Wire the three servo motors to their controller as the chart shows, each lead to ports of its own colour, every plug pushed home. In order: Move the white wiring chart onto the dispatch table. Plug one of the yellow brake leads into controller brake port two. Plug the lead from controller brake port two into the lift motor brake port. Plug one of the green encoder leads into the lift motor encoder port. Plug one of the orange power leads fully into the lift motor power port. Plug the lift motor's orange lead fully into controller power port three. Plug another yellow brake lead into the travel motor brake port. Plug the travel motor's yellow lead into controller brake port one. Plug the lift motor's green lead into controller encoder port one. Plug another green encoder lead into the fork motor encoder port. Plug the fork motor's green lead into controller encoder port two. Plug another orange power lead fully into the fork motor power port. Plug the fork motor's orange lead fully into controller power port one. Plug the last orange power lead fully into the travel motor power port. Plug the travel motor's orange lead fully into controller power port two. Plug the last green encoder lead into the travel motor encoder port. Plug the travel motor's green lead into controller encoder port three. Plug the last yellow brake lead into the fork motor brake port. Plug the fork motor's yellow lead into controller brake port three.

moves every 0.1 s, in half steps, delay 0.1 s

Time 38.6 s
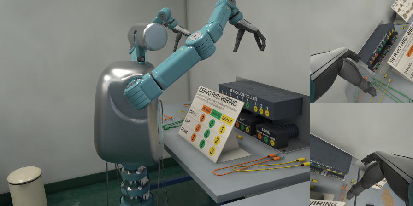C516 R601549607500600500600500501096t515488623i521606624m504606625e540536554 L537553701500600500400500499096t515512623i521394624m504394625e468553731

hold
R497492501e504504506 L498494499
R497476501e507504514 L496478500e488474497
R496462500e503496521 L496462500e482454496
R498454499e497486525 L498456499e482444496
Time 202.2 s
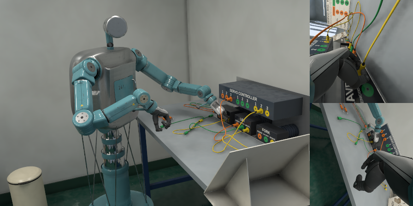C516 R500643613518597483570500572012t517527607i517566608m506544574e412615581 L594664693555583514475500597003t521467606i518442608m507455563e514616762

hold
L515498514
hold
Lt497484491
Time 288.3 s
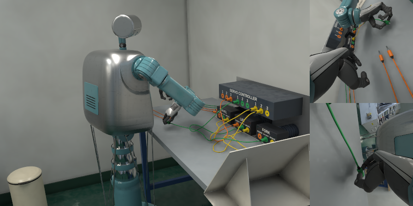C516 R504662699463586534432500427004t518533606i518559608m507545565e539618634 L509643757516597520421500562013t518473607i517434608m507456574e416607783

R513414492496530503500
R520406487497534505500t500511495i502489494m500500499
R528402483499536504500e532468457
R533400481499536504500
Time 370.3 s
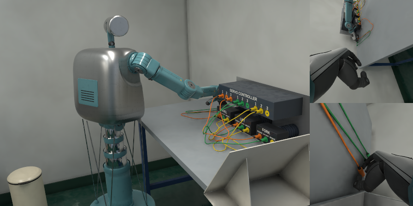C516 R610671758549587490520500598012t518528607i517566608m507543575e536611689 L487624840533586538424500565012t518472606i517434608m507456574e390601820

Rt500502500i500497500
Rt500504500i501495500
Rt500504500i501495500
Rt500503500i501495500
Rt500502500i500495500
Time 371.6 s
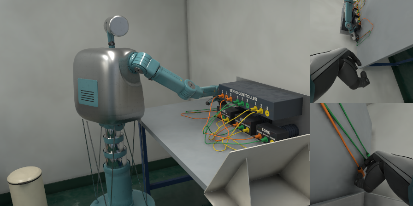C516 R610670758549587490520500598003t518533606i519559608m507544570e536611689 L487624840533586538424500565012t518472606i517434608m507456574e390601820

R500478500i500496498m500500497
R500472500
R500480500m500500497
hold
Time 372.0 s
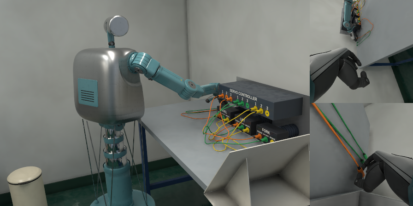C516 R610666758549587490520500598003t518533606i518559608m507544567e537610687 L487624840533586538424500565012t518472606i517434608m507456574e390601820

hold
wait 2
R500472500t499504498i501493496m500501500
R500440500501498503500t500508496i502490494
R501412498501496504500m500501499
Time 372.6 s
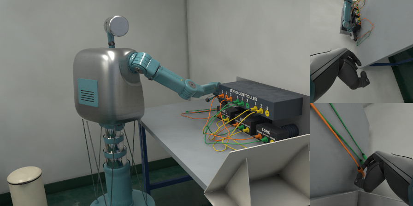C516 R610664758549587490520500598003t518533606i518559608m507544565e537610686 L487624840533586538424500565012t518472606i517434608m507456574e390601820

R501398498500492506500t500509496i502489494
R501390498499490508500
R497388497498490508500m500500499
R494388492498490508500
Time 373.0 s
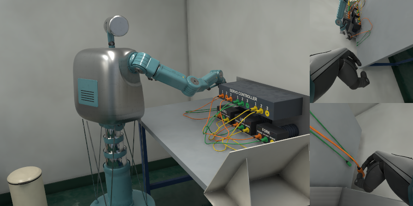C516 R610643758546589493515501599003t518533606i518559608m507545564e542603682 L487624840533586538424500565012t518472606i517434608m507456574e390601820

R492390487498490508500
R487392481498490508500
R481396475498490506500
R471404461498488506500
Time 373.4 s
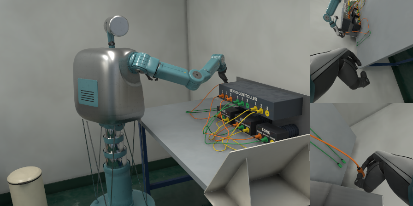C516 R608620755542591494507503600003t518533606i518558608m507545563e546594680 L487624840533586538424500565012t518472606i517434608m507456574e390601820

R460414449496488505500
R450432435496488505500
R441454424497486503500e500484416
R435478416497486503500e489488398
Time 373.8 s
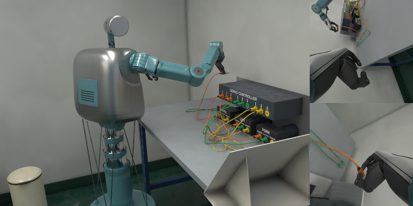C516 R600602745540592496499505600003t518533606i518558608m507545563e549589671 L487624840533586538424501565012t518472606i517434608m507456574e390601820

R436498414497488501500
R441512422497490501500
R447520430497492501500e468460391
R457522440497494501500e466438398
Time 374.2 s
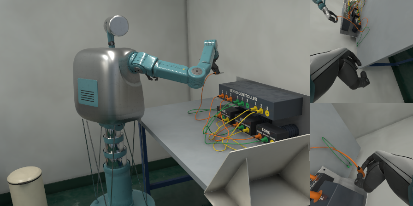C516 R587600728541591498490506599003t518533606i518558608m507545563e545586649 L487624840533586538424501565012t518472606i517434608m507456574e390601820

R466520455e469442422
R474516470499496502500e476472452
R477516474499494502500e480514472
R480518472
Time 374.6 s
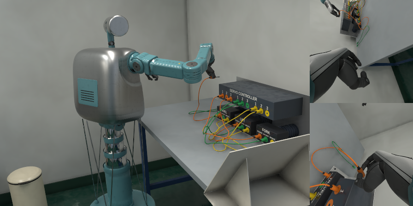C516 R579604718541591499486507599003t518533606i518558608m507545563e539576632 L487624840533586538424501565012t518472606i517434608m507456574e390601820

R481516468498496499500
R475522460499496497500
R462540441499492497500
R455556424497490495500
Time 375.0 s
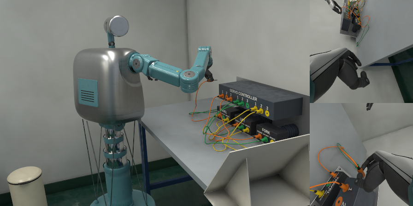C516 R575607711542591500483508598003t518533606i518558608m507545563e533589630 L487624840533586538424500565012t518472606i517434608m507456574e390601820

R458566417497490495500
R475572422498488493500
R499578432497484491500
R529566455497486489500
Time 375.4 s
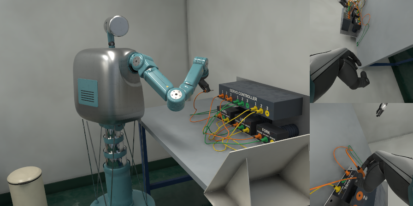C516 R567621695545589503476509597003t518533606i518558608m507545563e514609625 L487624840533586538424501565012t518472606i517434608m507456574e390601820

R557540485499488491500
R568516510500492494500
R561504518
R540500513
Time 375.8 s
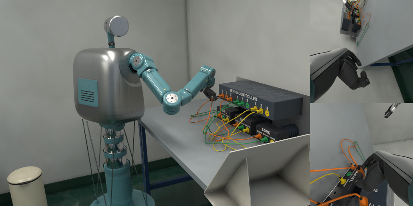C516 R577630690551586507468511594003t518533606i518558608m507545563e512611625 L487624840533586538424500565012t518472606i517434608m507456574e390601820

R519498506
hold
R499498502
hold
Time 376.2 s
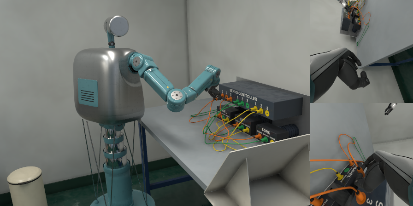C516 R582630692551586507468512594003t518533606i518558608m507545563e517609627 L487624840533586538424500565012t518472606i517434608m507456574e390601820

R505500504498498508500
R514500509494496519500
R522500509491496520500
R527500509
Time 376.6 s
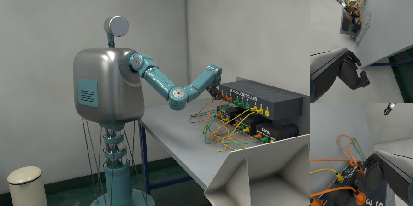C516 R584630693544590505465512593003t518533606i518558608m507545563e523604629 L487624840533586538424500565012t518472606i517434608m507456574e390601820

R519498506499500504500
hold
R502500501
hold
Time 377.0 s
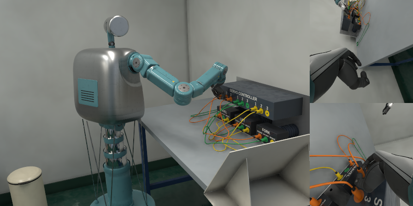C516 R587630694541591504464512593003t518533606i518558608m507545563e526602630 L487624840533586538424500565012t518472606i517434608m507456574e390601820

hold
Ri502489493
R502500501t500513493i503485490
R508500502500498500500t501516492i504483488
R511498504500496500500i504482488
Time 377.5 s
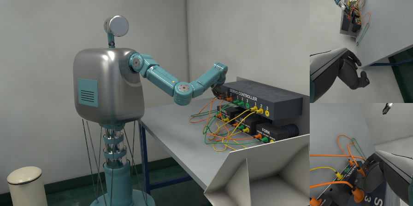C516 R587630694541591504464512593003t518533606i518558608m507545563e526602630 L487624840533586538424500565012t518472606i517434608m507456574e390601820

R514498502500496500500
R516498503500496500500
R518498504500496500500
R514500502500496500500
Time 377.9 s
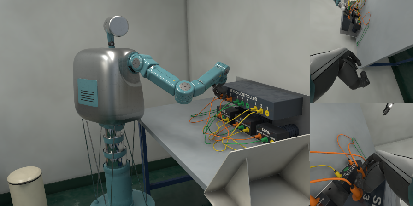C516 R589630695540591505462512592003t519533607i519558608m507545563e528600631 L487624840533586538424500565012t518472606i517434608m507456574e390601820

hold
hold
hold
hold
hold
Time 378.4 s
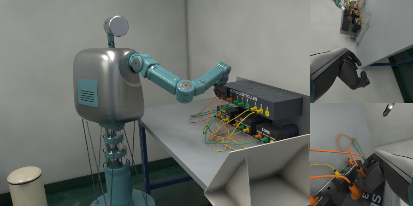C516 R590630695540592506460512591003t519533607i519558608m507545563e529599632 L487624840533586538424500565012t518472606i517434608m507456574e390601820

R504500501t500509496i502491495
R499500502t499500500i500499500
R497500501t500499500i500501500
R496500501t499498500i499502500
R489500496502504494500t500497500i500502499
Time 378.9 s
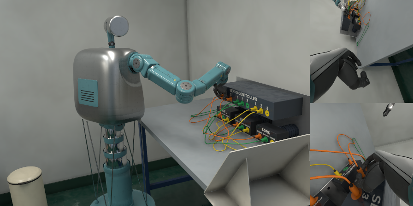C516 R590630695540591506460512591005t519532607i519559608m507545563e529600631 L487624840533586538424500565012t518472606i517434608m507456574e390601820

R481502494504508487500t500497500i500503500
R475502492505510485500t500497500i499503500
R476500490505508485500t500499500i499503500
R485500493t499501500i499504500m500499505
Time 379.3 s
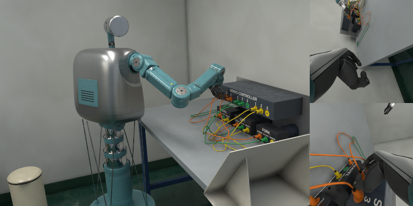C516 R586630694548587506466512593010t519528607i518562608m507545563e523605629 L487624840533586538424500565012t518472606i517434608m507456574e390601820

R495500496501502496500m500498507
Rm500499507
Rt499503500i500498500m499500507
Rt500506499i501495500
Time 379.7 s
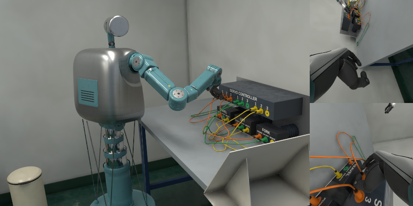C516 R585630693551586507468512594009t518529607i518565608m507543570e519607627 L487624840533586538424500565012t518472606i517434608m507456574e390601820

hold
Ri501495500
Rt500501500i501495500
Ri500495500
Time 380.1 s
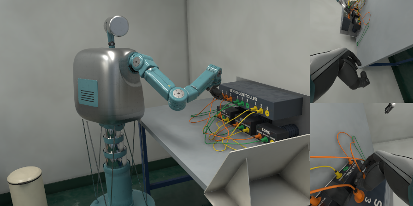C516 R585630693551586506468512594001t518535606i519559608m506543574e519607627 L487624840533586538424500565012t518472606i517434608m507456574e390601820

Rt500502500i500495500
Rt500503500i500495500
Rt500503500i500500499
Rt500500499i501498498
Rt500503498i501494497m500500498
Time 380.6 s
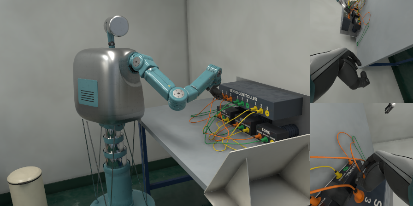C516 R585630693551586506468512594000t518537607i519555609m506543574e519607627 L487624840533586538424500565012t518472606i517434608m507456574e390601820

Rt500506497i501491496m500500497
R502500501t500507497m500500497
R506500502t501506497m500500497
R511500504i501493496m500500497
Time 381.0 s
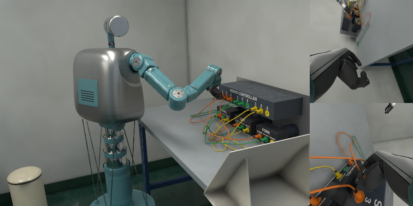C516 R585630693551586506468512594000t518536606i519554608m506543571e519607627 L487624840533586538424500565012t518472606i517434608m507456574e390601820

R515500505m500500497
R520498504t500507497i502492496m500500497
R522498505m500500497
R523500506m500500497
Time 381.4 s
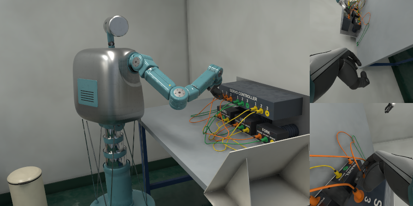C516 R586630694551586506467512594000t520537605i520553608m506543567e520607628 L487624840533586538424500565012t518472606i517434608m507456574e390601820

R525500508m500500497
R525498508m500501498
hold
R510500501
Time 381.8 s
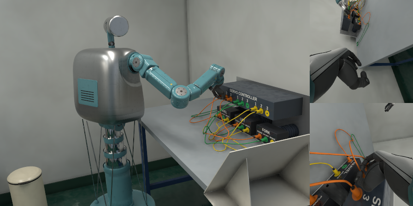C516 R589630695551586506467512594000t520537606i521553608m506544564e523605629 L487624840533586538424500565012t518472606i517434608m507456574e390601820

Rm500501499
hold
L501498503500498500500
R504500501t498503498i499496497m500499502 L493478508503488499500
R499500502t498496500i498505499m500498507 L480456517506478496500
Rt498492501i498512500m500500508 L458450531508472496500
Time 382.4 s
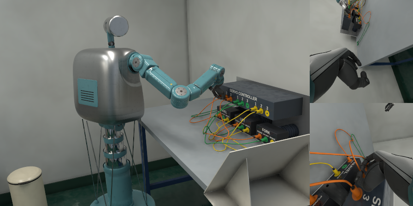C516 R589630695551586506467512594000t520537606i521553608m506545563e522606629 L486622841532586540421500562012t518472606i517434608m507456574e389601820

Rt498491502i498513500m500500506 L436456546508470496500
Rt498492502i498511501m500500505 L422464559508472496500
R496498501t499497500i497509500 L416472563506476496500
R484488499t500500499i498508501 L415482567505478497500
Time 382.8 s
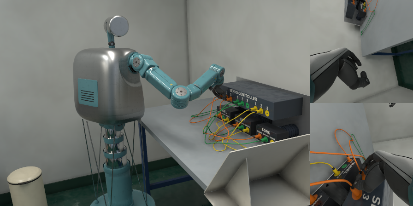C516 R589630694551586507468512594011t518527607i518563607m506544572e522606629 L474612850525582551410500544012t518472606i517434608m507456574e378597822

R470478496i498506501 L414486569506480500500
R456476492t500501500 L413488566506480500500
R452480486i500498500 L411490566505482497500
R454488485i501495500 L411492566505482497500
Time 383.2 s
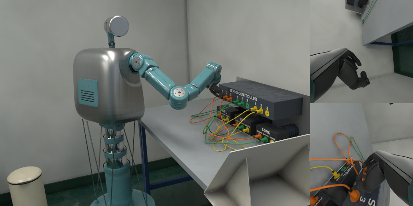C516 R583626694551586507468512594015t517527606i517571608m506544574e519606627 L456609864518580557405500530012t518472606i517434608m507456574e363593820

R464492488 L412494568504482499500
R481498494 L412496568506482502500
R494500498 L413496566506484500500
L416496565504484499500
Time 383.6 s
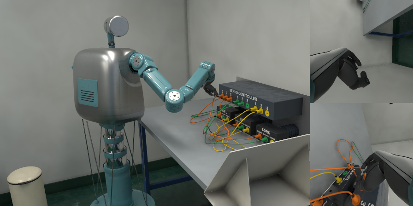C516 R576624691551586507468512594012t517528607i518566608m506544574e514609625 L437607879511578562402500518012t518472606i517434608m507456574e351588817

L418496564504486499500
L433496552504488501500
R500500500 L452500537504490501500
L475500519
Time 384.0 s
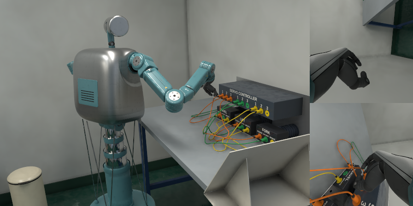C516 R576624691551586507468512594012t517528607i518566608m506544574e514609625 L420606891505576565400500508012t518472606i517434608m507456574e345583815

L492500506
hold
hold
hold
hold
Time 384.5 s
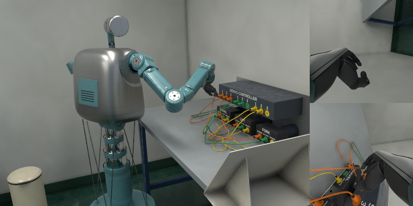C516 R576624691551586507468512594012t517528607i518566608m506544574e514609625 L416606894503575566400500505012t518472606i517434608m507456574e344583814

L502502501
hold
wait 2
B500500498
B500500493
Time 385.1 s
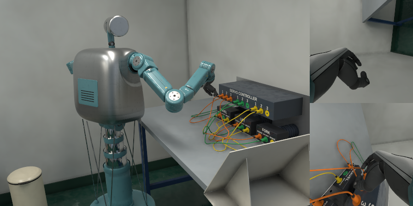C516 R576624691551586506468512594012t517528607i518566608m506544574e514609625 L417606894504575566400500506012t518472606i517434608m507456574e344583815

B500500485
B500500477
B500500469
B499500462
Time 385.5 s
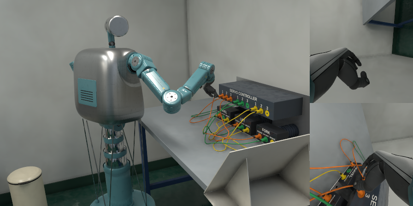C516 R575624683551586504473512595012t517528607i518566608m506544574e511609621 L427606894507575566401500511012t518472606i517434608m507456574e349583818

B499500455
B499500448
B499500442
B499500437
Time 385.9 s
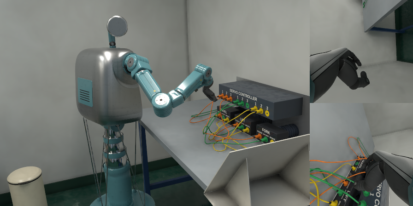C516 R570624661551586496487512598012t517528607i518566608m506544574e499609609 L454606891516575564403500525012t518472606i517434608m507456574e365583826

B499500433
B499500428
B499500424
B499500421
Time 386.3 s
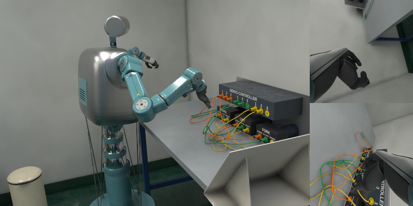C516 R558624630550586486508512599012t517528607i518566608m506544574e478609595 L493606879529575559411500545012t518472606i517434608m507456574e391583834

B499500419
B499500418
B499500418
B499500418
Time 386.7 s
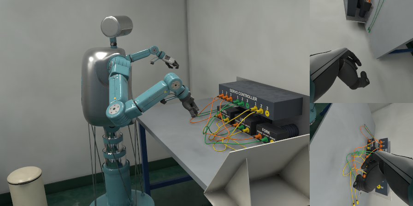C516 R536624598545586474532512594012t517528607i518566608m506544574e450609584 L534606856543575550424500565012t518472606i517434608m507456574e424583837

B499500418
B499500420
B498500423
B498500426
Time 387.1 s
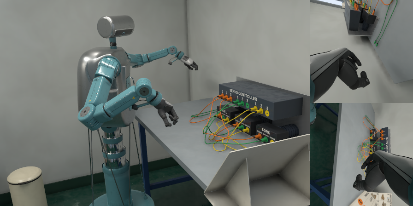C516 R506624573537586464554512583012t517528607i518566608m506544574e420609580 L568606823554575538443500582012t518472606i517434608m507456574e457583832

B499500430
B500500435
B499500440
B499500445
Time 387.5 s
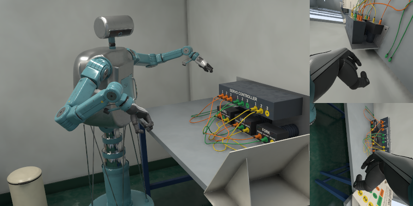C516 R477624557529586457570512570012t517528607i518566608m506544574e393609582 L589606789561575526461500592012t518472606i517434608m507456574e484583821

B499500451
B500500459
B500500466
L500500500 B500500473
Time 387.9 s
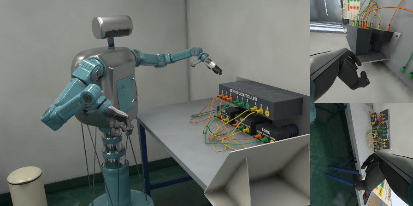C516 R456624550522586454579512560012t517528607i518566608m506544574e375609588 L600606765564575517474500597012t518472606i517434608m507456574e500583810

B499500481
B499500489
hold
hold
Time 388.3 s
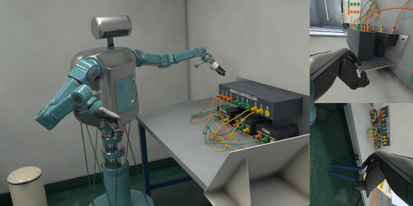C516 R448624549520586452582512556012t517528607i518566608m506544574e368609591 L602606755565575514479500598012t518472606i517434608m507456574e507583804

hold
E509500
E529500
E558500
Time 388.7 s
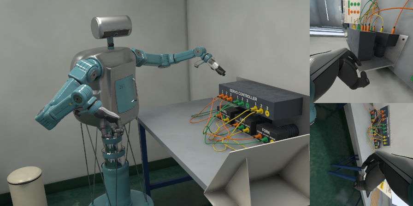C516 R448624549520586452582512556012t517528607i518566608m506544574e368609591 L602606756565575514479500598012t518472606i517434608m507456574e507583804

E589500
E617500
E639500
E654500
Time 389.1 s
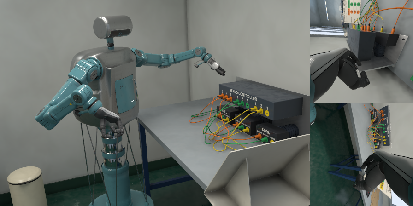C516 R448624549520586452582512556012t517528607i518566608m506544574e368609591 L602606756565575514479500598012t518472606i517434608m507456574e507583804

E660500
E657500
E645500
E626500
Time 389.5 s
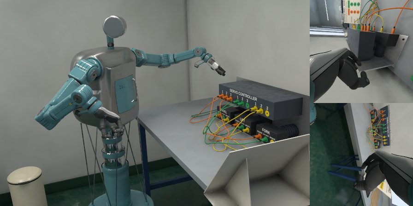C516 R448624549520586452582512556012t517528607i518566608m506544574e368609591 L602606756565575514479500598012t518472606i517434608m507456574e507583804

E599500
E567500
hold
hold
